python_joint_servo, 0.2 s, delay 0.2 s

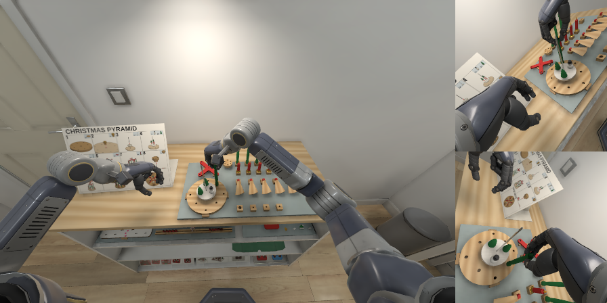R joints 12 65 -58 85 54 -78 2, 531 53 168, 5 -1 -100, 58 81 2, 7, tips 15 35 124, 24 56 125, 7 56 125, -10 43 56, -22 42 51. L joints 81 64 -73 114 75 -77 8, 434 267 162, -5 -13 -99, -94 35 0, 36, tips 15 -21 124, 24 -72 125, 6 -73 125, -10 -40 66, -21 -39 60. Torso joints 631. Base. Camera 117 2 619, 74 0 -67, 1 -100 0
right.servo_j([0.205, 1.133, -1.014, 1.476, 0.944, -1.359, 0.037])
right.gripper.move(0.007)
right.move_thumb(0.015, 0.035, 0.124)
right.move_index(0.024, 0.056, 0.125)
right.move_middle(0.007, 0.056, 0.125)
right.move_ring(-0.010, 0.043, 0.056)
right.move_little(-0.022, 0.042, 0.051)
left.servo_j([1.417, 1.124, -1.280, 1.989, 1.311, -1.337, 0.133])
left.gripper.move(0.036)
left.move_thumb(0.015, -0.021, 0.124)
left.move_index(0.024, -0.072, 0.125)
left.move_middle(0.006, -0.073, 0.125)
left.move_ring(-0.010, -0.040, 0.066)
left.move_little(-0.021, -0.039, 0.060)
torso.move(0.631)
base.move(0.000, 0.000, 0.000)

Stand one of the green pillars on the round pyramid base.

right.servo_j([0.210, 1.118, -1.019, 1.473, 0.938, -1.346, 0.030])
right.gripper.move(0.000)
right.move_thumb(0.018, 0.051, 0.118)
right.move_index(0.021, 0.044, 0.120)
right.move_middle(0.007, 0.051, 0.123)
right.move_ring(-0.011, 0.043, 0.056)
left.servo_j([1.416, 1.124, -1.280, 1.987, 1.311, -1.336, 0.133])
left.move_middle(0.006, -0.072, 0.125)
left.move_little(-0.021, -0.039, 0.059)
